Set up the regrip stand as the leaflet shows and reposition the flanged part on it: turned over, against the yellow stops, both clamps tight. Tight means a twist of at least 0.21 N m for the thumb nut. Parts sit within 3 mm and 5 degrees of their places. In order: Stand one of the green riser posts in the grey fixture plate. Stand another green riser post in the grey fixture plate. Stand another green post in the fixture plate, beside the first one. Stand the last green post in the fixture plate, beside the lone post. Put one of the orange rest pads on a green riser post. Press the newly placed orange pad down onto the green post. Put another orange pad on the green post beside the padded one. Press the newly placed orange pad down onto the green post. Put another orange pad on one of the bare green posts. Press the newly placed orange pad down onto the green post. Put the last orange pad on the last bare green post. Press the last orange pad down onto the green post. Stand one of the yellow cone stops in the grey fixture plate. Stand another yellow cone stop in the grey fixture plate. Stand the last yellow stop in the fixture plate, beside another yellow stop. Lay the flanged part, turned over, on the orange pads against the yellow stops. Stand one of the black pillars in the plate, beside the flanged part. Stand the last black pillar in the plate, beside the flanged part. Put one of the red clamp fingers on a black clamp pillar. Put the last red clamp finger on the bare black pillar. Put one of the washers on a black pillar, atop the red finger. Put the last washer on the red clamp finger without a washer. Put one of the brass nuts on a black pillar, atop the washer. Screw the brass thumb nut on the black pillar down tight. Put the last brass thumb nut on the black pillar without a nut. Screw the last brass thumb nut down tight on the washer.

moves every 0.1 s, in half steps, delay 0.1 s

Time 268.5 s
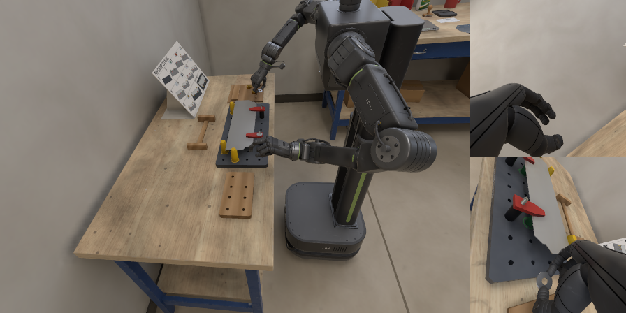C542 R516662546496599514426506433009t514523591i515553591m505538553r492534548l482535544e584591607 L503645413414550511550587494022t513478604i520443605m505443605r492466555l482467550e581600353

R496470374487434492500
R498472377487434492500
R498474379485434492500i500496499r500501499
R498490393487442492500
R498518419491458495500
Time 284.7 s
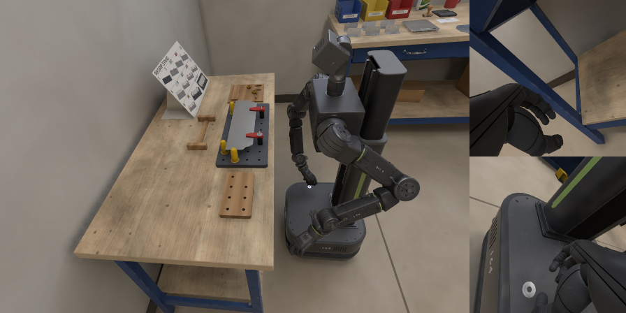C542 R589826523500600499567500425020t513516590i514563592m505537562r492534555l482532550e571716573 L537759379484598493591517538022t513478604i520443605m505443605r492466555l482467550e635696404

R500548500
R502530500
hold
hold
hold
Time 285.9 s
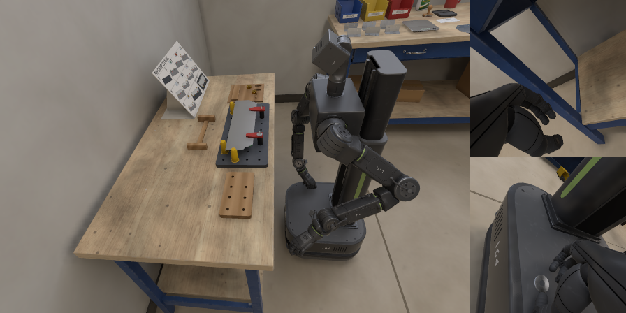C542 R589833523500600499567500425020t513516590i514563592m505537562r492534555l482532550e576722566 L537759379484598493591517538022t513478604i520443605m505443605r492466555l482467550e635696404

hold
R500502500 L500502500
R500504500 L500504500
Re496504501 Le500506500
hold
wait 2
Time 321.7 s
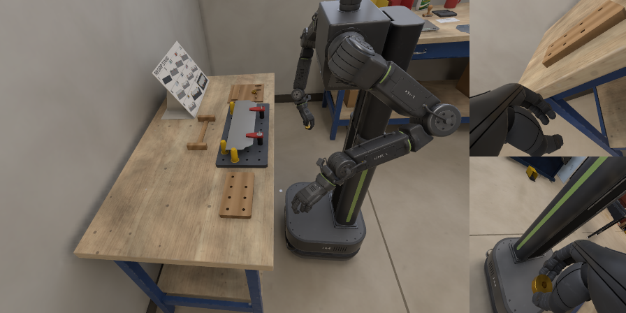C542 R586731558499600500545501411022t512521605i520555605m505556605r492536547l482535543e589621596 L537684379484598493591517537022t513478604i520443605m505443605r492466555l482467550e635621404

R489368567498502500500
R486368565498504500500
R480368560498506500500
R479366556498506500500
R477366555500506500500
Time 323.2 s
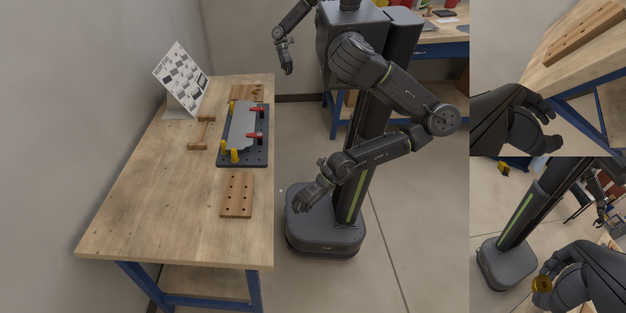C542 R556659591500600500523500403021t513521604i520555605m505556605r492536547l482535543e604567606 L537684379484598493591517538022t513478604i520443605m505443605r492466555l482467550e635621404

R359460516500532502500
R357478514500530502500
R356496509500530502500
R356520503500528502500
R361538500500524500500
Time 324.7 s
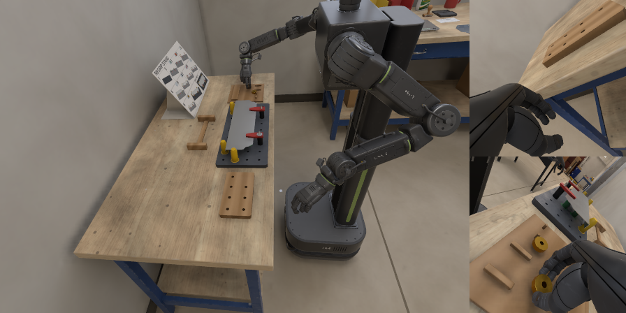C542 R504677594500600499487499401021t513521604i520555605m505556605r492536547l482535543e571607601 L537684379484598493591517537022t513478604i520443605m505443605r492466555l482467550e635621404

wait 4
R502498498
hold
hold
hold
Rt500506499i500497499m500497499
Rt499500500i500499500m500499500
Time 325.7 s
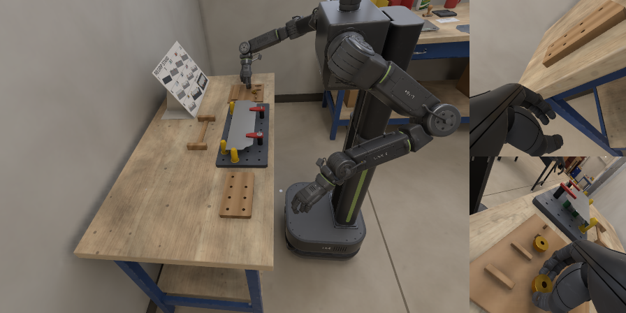C542 R504677594499600500487499401022t513521604i520555605m505556605r492536547l482535543e571607601 L537684379484598493591517537022t513478604i520443605m505443605r492466555l482467550e635621404

Rt500499500i500501500m500501500
Rt500499500i500502500m500502500
R500498498t500498500i500503500m500503500
Rt500498500i500503500m500503500
Rt500492500i500509500m500508500r500499503l500499502
Ri500509500m500508500l500498503
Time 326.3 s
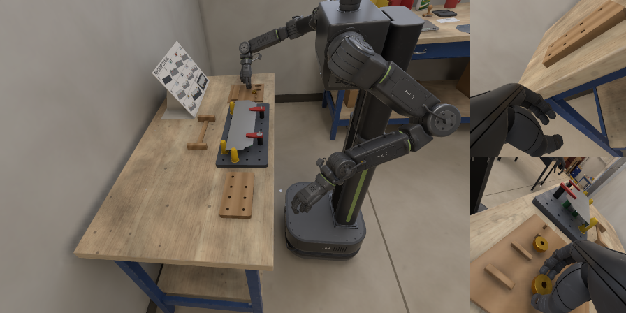C542 R504677594499600500487499401028t512518604i520558605m505560605r492536547l482535543e571607601 L537684379484598493591517537022t513478604i520443605m505443605r492466555l482467550e635621404

Rr500498506l500498505
Rr500500503l500500503
Rr500500503l500500503
Rr500500502
hold
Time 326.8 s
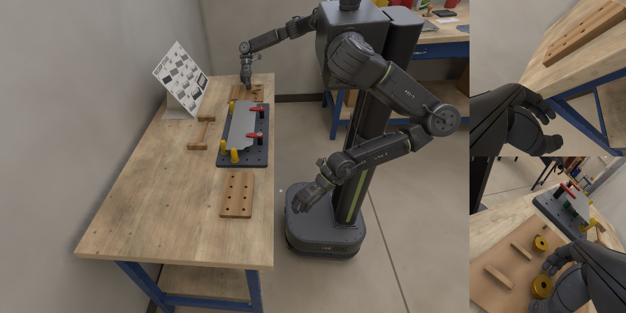C542 R504677594499600500487499401044t512511604i520567605m505568605r492535553l481533549e571607601 L537684379484598493591517537022t513478604i520443605m505443605r492466555l482467550e635621404

Rr500500502l501500501
R502484498r500500501
R502456498
R500432498r500499501e514462518
R500422498e514452520
R500432500e512456516
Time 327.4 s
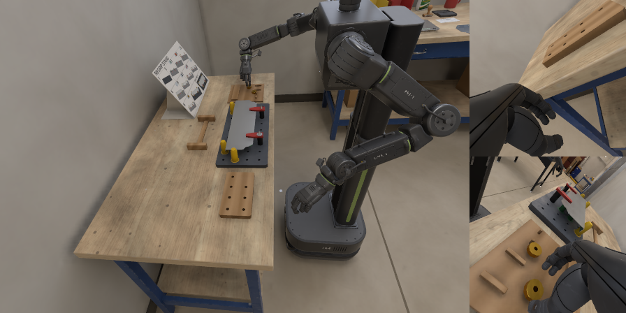C542 R504670594499600500487500401044t512511604i520567605m505568605r492534555l482533550e572605602 L537684379484598493591517537022t513478604i520443605m505443605r492466555l482467550e635621404

R502458498
R502480498
hold
hold
hold
hold
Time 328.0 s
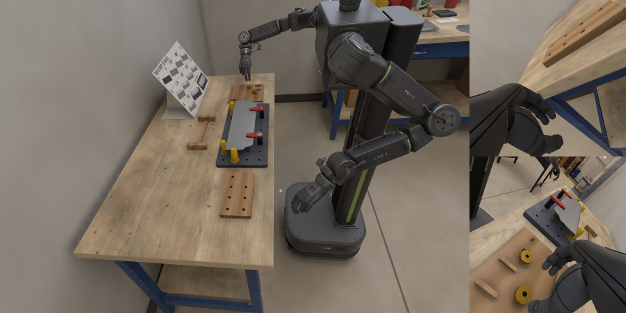C542 R504663594499600500487499401044t512511604i520567605m505568605r492534556l482533550e574599604 L537684379484598493591517537022t513478604i520443605m505443605r492466555l482467550e635622404

Rt500498501i499504501m500496498
Rt500491501i497511501m499482490
Rt500484500i495516500m499472474
Rt500482498i495516497m500475467
Ri495510497m501487472
hold
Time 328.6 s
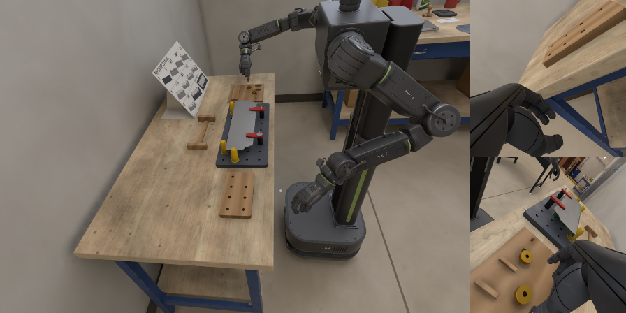C542 R504663594499600500487499401055t512494604i515585605m504538575r492534556l482533550e574599604 L537684379484598493591517537022t513478604i520443605m505443605r492466555l482467550e635622404

Rm501498494
Ri500504499m500500496
hold
R516490500t500508500i500495499m500501498
R546478504500498500500t501512496i500488493
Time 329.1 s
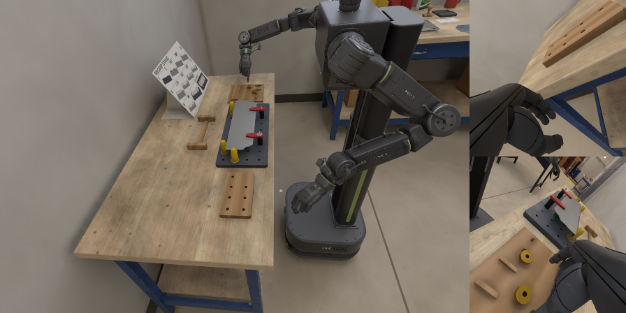C542 R504663594499600500487499401059t512490603i513588604m505536563r492534556l482533550e574599604 L537684379484598493591517537022t513478604i520443605m505443605r492466555l482467550e635622404

R580462506t500515490i500488492
R606452508500498500500t500513488i500489488
R624452508500496500500t500512491i500490492
R632460507t500507497i500495498
R636476506498494498500t500501499i500500501m500500499r500500499
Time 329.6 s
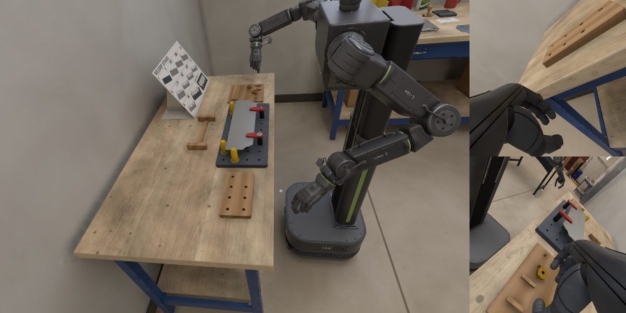C542 R519657595499600500488500401029t513510592i513568593m505536563r492534556l482533550e588588608 L537684379484598493591517537022t513478604i520443605m505443605r492466555l482467550e635622404

R638490506498490498500t501503499i501497499
R639508504498488498500t500499499i500499498
R637522504500486500500t500503499i501496497m500500498r500500499l500500499e555434483
R633536501500486500500t500508498i501492497m500500497r500500497l500500498
R630550497498484500500i501492498
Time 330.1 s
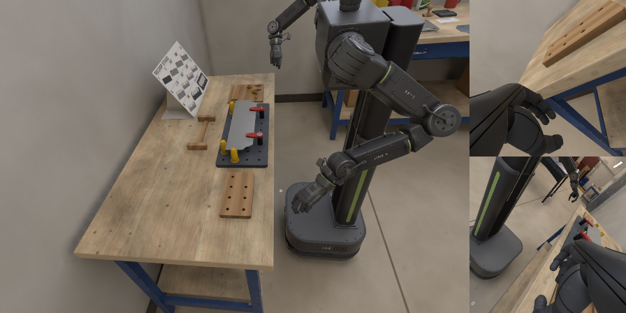C542 R550656597499600500496500400023t513514591i514564591m505536561r492533555l482533549e603568606 L537684379484598493591517538022t513478604i520443605m505443605r492466555l482467550e635622404

R620564491498484498500t500499500i500501501m500500502r500500502l500500501
R607582482500484498500t500496501i499504502r500500502
R584598473500488498500t500496501
R561610462r500500501
R534618454
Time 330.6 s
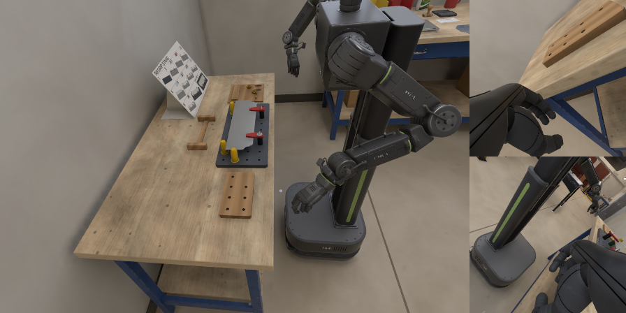C542 R572672594499600499506500400021t513516591i514562591m505536562r492533555l482533550e607566605 L537684379484598493591517538022t513478604i520443605m505443605r492466555l482467550e635622404

R513622449
R495624445
R487624444
R481624443
R481624443
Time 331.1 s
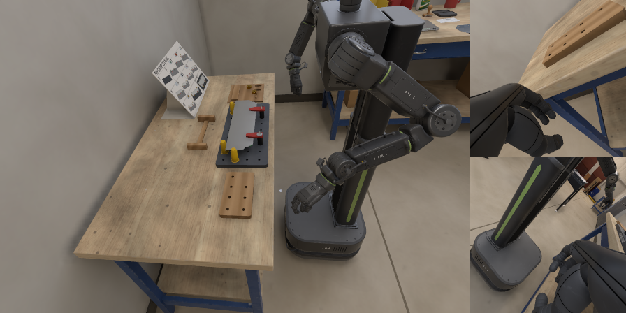C542 R574698584500600499507499400021t513516591i514563592m505536562r492533556l482533550e598584608 L537684379484598493591517537022t513478604i520443605m505443605r492466555l482467550e635622404

R481616445
R484604450
R487578462
R493546477
hold
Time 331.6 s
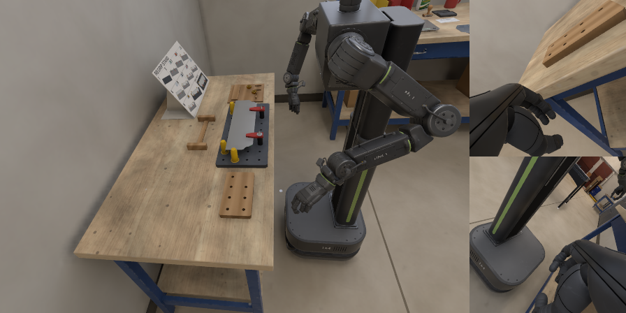C542 R571718575500600499507499400021t513516591i514563592m505536562r492533556l482533550e589605604 L537684379484598493591517537022t513478604i520443605m505443605r492466555l482467550e635622404

hold
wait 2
R500500498 L500502498
R500506498 L500508498
R500516498e496514499 L500516500e500516500
R500526500e496526499 L500526500e500526500
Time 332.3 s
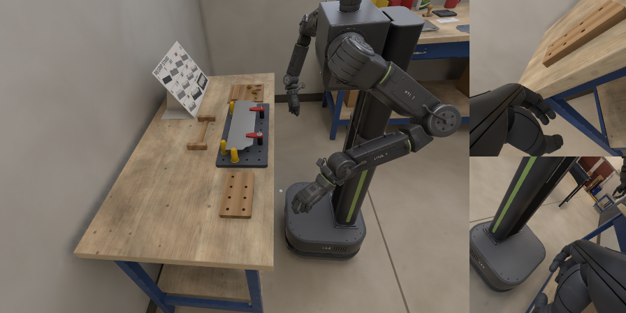C542 R570721573499600500507500400021t513516591i514563592m505536562r492533556l482533550e588608603 L537684379484598493591517537022t513478604i520443605m505443605r492466555l482467550e635622404

R498536500e498536502 L500536500e500538500
R500544500e500544500 L500546498e500546500
R500554498e500554500 L500556498e500554502
R500562498e498562498 L500564498e498560502
R500564500e499566496 L500566500e498562502
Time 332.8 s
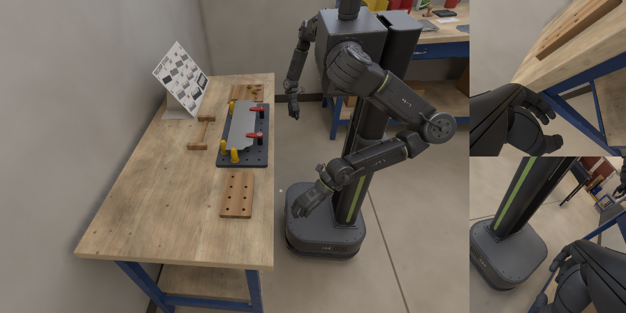C542 R570728573499600500507500400021t513516591i514563592m505536562r492533556l482533550e588616603 L537691379484598493591517537022t513478604i520443605m505443605r492466555l482467550e635629404

R500564500e498564498 L498564500e498560502
R500558500e500558498 L498560500e498558500
R500556498e500556500 L498556498e500556500
R500554500e500556500 L500556498e500556500
R500556500e500556500 L500556498e500556500
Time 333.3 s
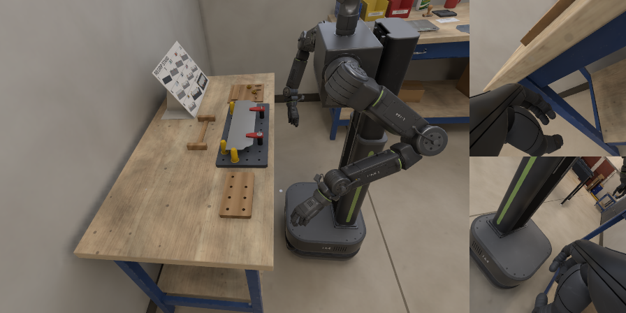C542 R570742573499600500507500400021t513516591i514563592m505536562r492533556l482533550e588628602 L537705379484598493591517538022t513478604i520443605m505443605r492466555l482467550e635642405

R500552500e500554500 L500554500e500554500
R500550498e500552500 L500552500e500552500
R500550498e500550500 L500552500e500552500
R500554498e500554500 L500554498e500554500
R498554500e500554500 L500554498e500554500
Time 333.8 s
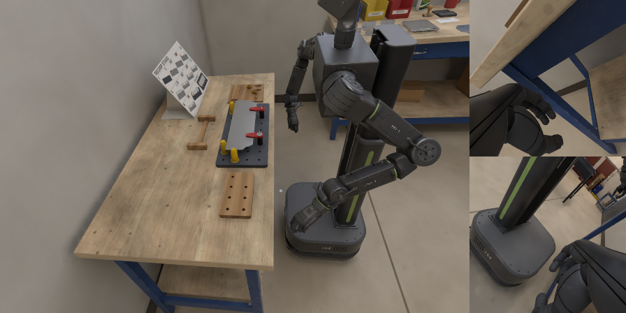C542 R570752573499600500507500400021t513516591i514563592m505536562r492533556l482533550e588639602 L537715379484598493591517537022t513478604i520443605m505443605r492466555l482467550e635653405

R500552500e500554500 L500554498e500554500
R500550500e500552500 L500552500e500552500
R500550500e500552500 L500552500e500552500
R500550500e500552500 L500552500e500552498
R500554500e500554500 L500554500e500554500
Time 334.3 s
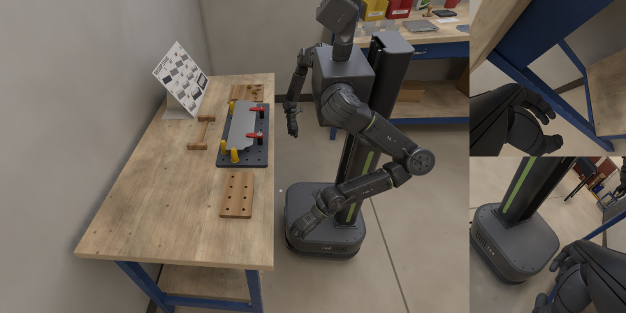C542 R570764573499600500507500400021t513516591i514563592m505536562r492533556l482533550e587650602 L537727379484598493591517537022t513478604i520443605m505443605r492466555l482467550e635664405

R500556498e500556500 L498556498e500556500
R500554498e500556500 L498554498e500556500
R500554498e500554500 L500554498e500554500
R500552500e500554500 L500554500e500554500
R500552500e500554500 L500554500e500554500
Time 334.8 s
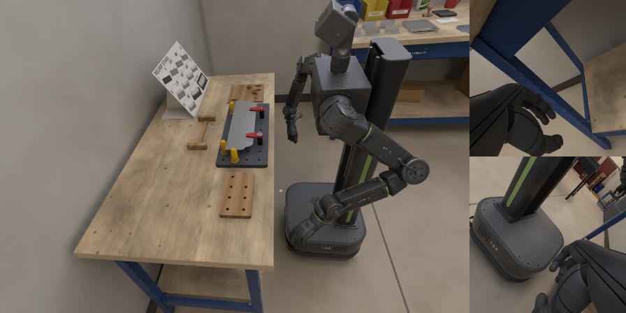C542 R570774573499600500507500400021t513516591i514563592m505536562r492533556l482533550e588661602 L537737379484598493591517538022t513478604i520443605m505443605r492466555l482467550e635675405

R500552500e500554500 L500554500e500554500
R500552500e500554500 L500554500e500554500
R500552500e500554500 L500554498e500554500
R498554500e500554500 L500554498e500554500
R500554498e500556500 L500556498e500554500
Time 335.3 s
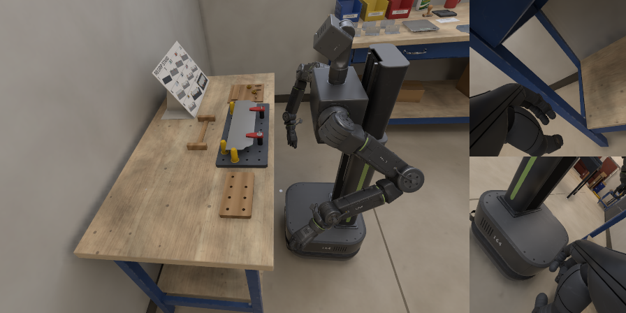C542 R570786573499600500507500400021t513516591i514563592m505536562r492533556l482533550e588672603 L537749379484598493591517537022t513478604i520443605m505443605r492466555l482467550e635686405

R500552498e500554500 L500554500e500554498
R500548498e500550502 L500550500e500552498
R500542500e501544504 L500544500e502550498
R500534500e501536504 L500534498e502542498
R500526500e502528502 L500526498e502530498
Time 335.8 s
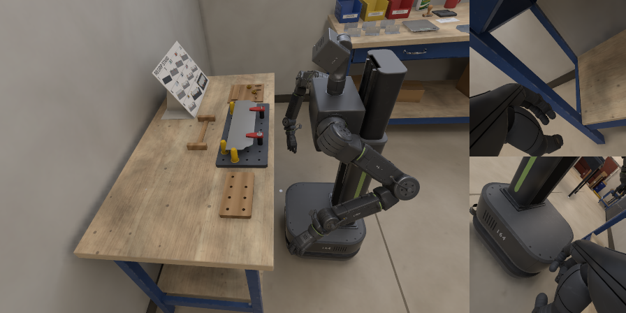C542 R570796573499600500507500400021t513516591i514563592m505536562r492533556l482533550e588683603 L537759379484598493591517538022t513478604i520443605m505443605r492466555l482467550e635697404

Le500516498
hold
hold
hold
R498502500 L500504500
R498506500 L500508500
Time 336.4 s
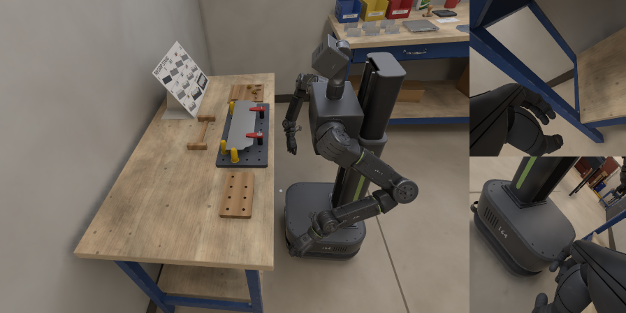C542 R570800573499600500507500400021t513516591i514563592m505536562r492533556l482533550e588686603 L537762379484598493591517538022t513478604i520443605m505443605r492466555l482467550e635700404

R500514500e500516500 L500516500e500514500
R500524498e500524500 L500524500e500526500
R500534500e500536502 L498534500e500536498
R500542500e500544500 L500544498e500544500
R500552500e500554498 L500554498e498552500
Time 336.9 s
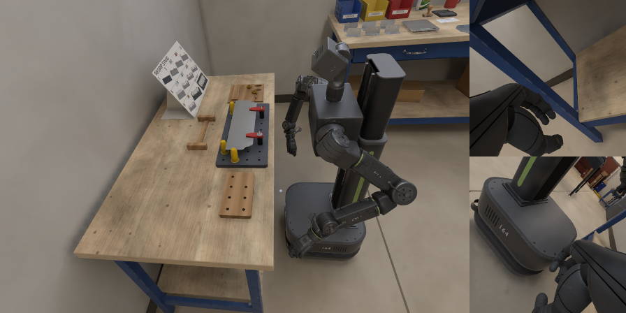C542 R570803573499600500507500400021t513516591i514563592m505536562r492533556l482533550e588690603 L537766379484598493591517538022t513478604i520443605m505443605r492466555l482467550e635704404

R500562498e499562496 L500562500e498558502
R500564500e499564496 L500566500e498560502
R500564500e498562498 L500564500e498560502
R500560500e498562498 L500562500e498560502
R500556500e500556500 L498556500e500556500
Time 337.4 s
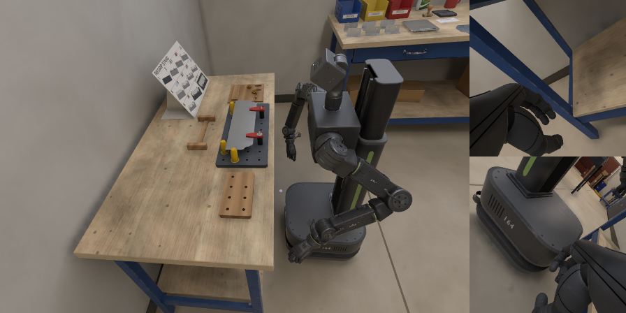C542 R570815573499600500506500400021t513516591i514563592m505536562r492533556l482533550e588702603 L537778379484598493591517538022t513478604i520443605m505443605r492466555l482467550e635715405

R500554500e500554500 L498554500e500554500
R500550500e500552500 L500552500e500552500
R500552498e500554500 L500554498e500552500
R500552498e500552500 L500554498e500552500
R500552500e500552500 L500552498e500552500
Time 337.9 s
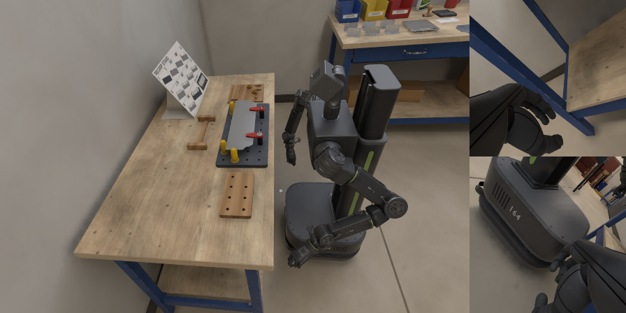C542 R570826573499600500507500400021t513516591i514563592m505536562r492533556l482533550e587713602 L537788379484598493591517537022t513478604i520443605m505443605r492466555l482467550e635726405

R500550500e500552500 L500550500e500552500
R500550500e500552500 L500550500e500552500
R500550500e500552500 L500552500e500552500
R500550500e500552500 L500552500e500552500
R500550500e500552500 L500552500e500552500
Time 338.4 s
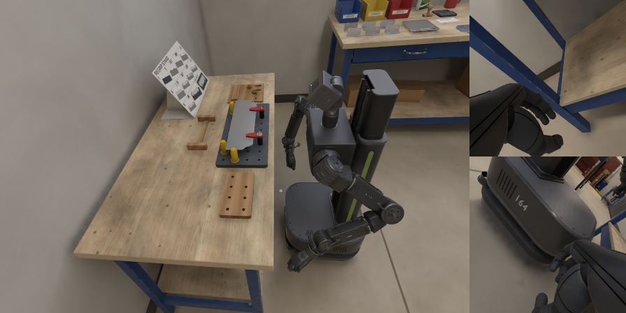C542 R570837573499600500507500400021t513516591i514563592m505536562r492533556l482533550e587724602 L537800379484598493591517537022t513478604i520443605m505443605r492466555l482467550e635737405

R500550500e500552500 L500552500e500552500
R500554500e500554500 L500554500e500554500
R500554500e500554500 L500554500e500554498
R500554498e500556500 L500556500e500556500
R500554500e500556500 L500556498e500556500
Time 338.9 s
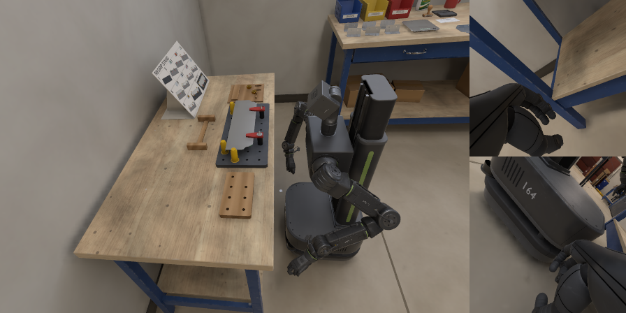C542 R570848573499600500507500400021t513516591i514563592m505536562r492533556l482533550e587735602 L537811379484598493591517538022t513478604i520443605m505443605r492466555l482467550e635748405

R500556500e500556500 L500556498e500556500
R500556500e500556500 L500556500e500556500
R500556500e500556500 L500556500e500556500
R500554500e500554500 L500554500e500556500
R500556500e500556500 L500556500e500556500
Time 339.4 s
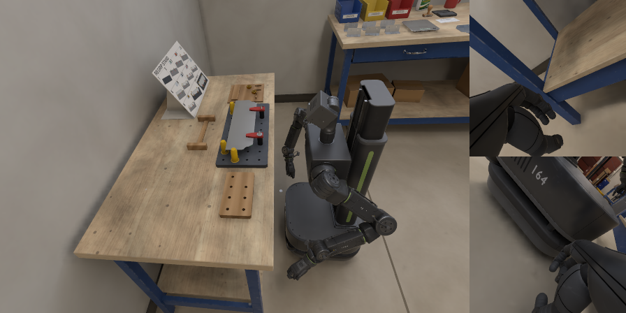C542 R570860573499600500507500400021t513516591i514563592m505536562r492533556l482533550e587746602 L537822379484598493591517537022t513478604i520443605m505443605r492466555l482467550e635759405

R500556500e500556500 L500558500e500556500
R500554500e500556500 L500558500e500556500
R500554500e500554500 L498556500e500556500
R500550500e500552500 L498552500e500554498
R500546500e502548502 L500546498e502550498
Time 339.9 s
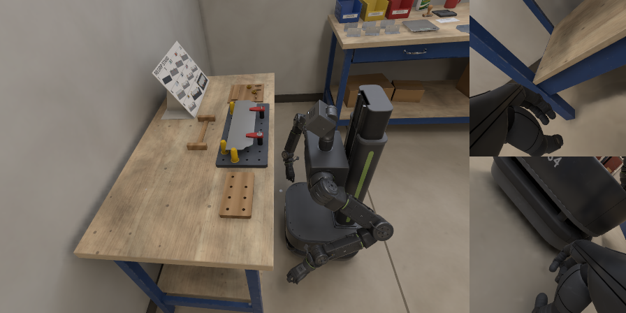C542 R570870573499600500507500400021t513516591i514563592m505536562r492533556l482533550e587757602 L537833379484598493591517538022t513478604i520443605m505443605r492466555l482467550e635771405

R500536500e503538504 L500538498e502544496
R500526500e501528504 L500528500e502534498
R500516500e500518502 L500518500
hold
hold
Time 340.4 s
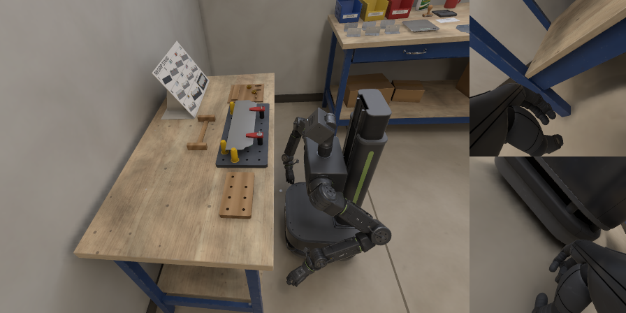C542 R570878573499600500507500400021t513516591i514563592m505536562r492533556l482533550e588765603 L537841379484598493591517537022t513478604i520443605m505443605r492466555l482467550e635779404

hold
hold
R472510494500508500500
R445520489500516500500
R422530482500526500500
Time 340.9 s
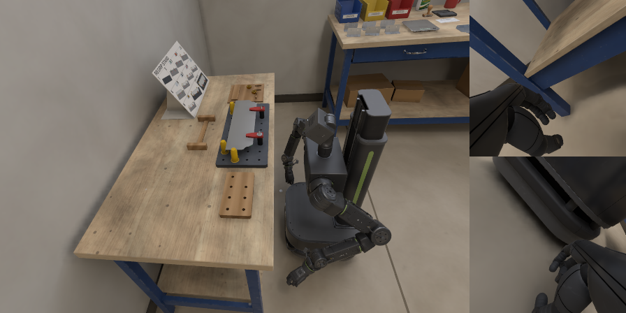C542 R569879573499600500506500400021t513516591i514563592m505536562r492533556l482533550e587766603 L537841379484598493591517537022t513478604i520443605m505443605r492466555l482467550e635779404

R412532480500530498500e477548477
R412532480502530500500e481552473
R421530484502526500500
R445520489502518500500
hold
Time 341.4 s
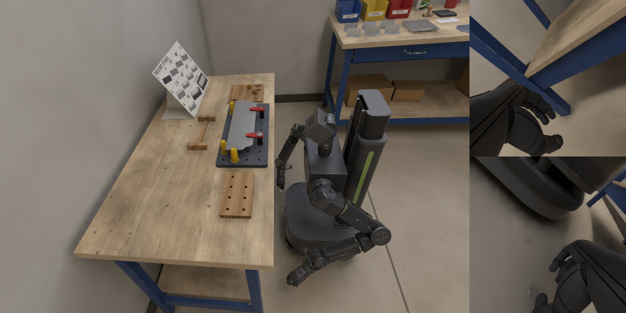C542 R551886569500600500486500401021t513516591i514563592m505536562r492533556l482533550e583775598 L537842379484598493591517538022t513478604i520443605m505443605r492466555l482467550e635779404

hold
hold
hold
hold
R500524500
R502546500
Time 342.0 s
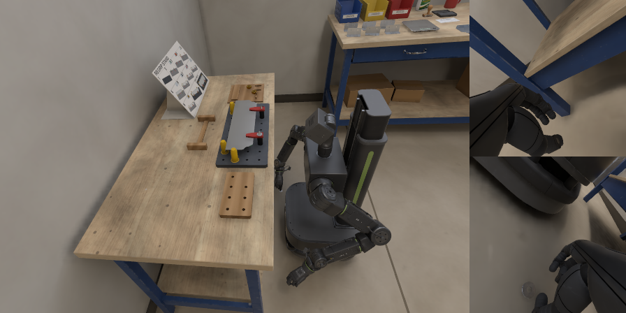C542 R549887569500600500483500401021t513516591i514563592m505536562r492533556l482533550e582777597 L537842379484598493591517537022t513478604i520443605m505443605r492466555l482467550e635779404

R502556500e501554462
R502546500
R502530500
hold
hold
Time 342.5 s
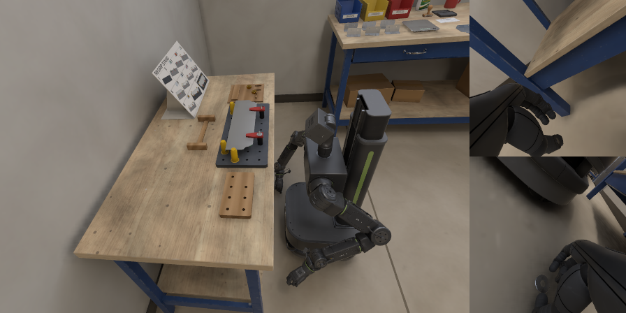C542 R549896569500600500483500401021t513516591i514563592m505536562r492533556l482533550e581785591 L537842379484598493591517538022t513478604i520443605m505443605r492466555l482467550e635779404

hold
hold
R498502498
R498506498
R498506498
R500506500
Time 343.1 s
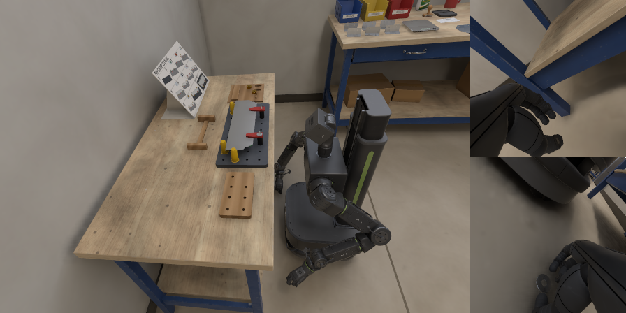C542 R549896569500600500483500401021t513516591i514563592m505536562r492533556l482533550e581786590 L537842379484598493591517537022t513478604i520443605m505443605r492466555l482467550e635779404

R500504500
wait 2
Rt501503500i500498501
Rt501505500i501496501
hold
Ri500495501
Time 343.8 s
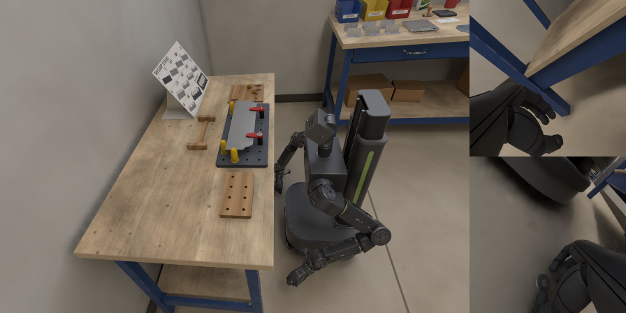C542 R549897568500600500483500401017t514519590i514561591m505536562r492533556l482533550e581787590 L537842379484598493591517538022t513478604i520443605m505443605r492466555l482467550e635779404

Rt500502500
Ri500495500
Rt500502500i500495500
Rt500502500
Rt500503500i500496501
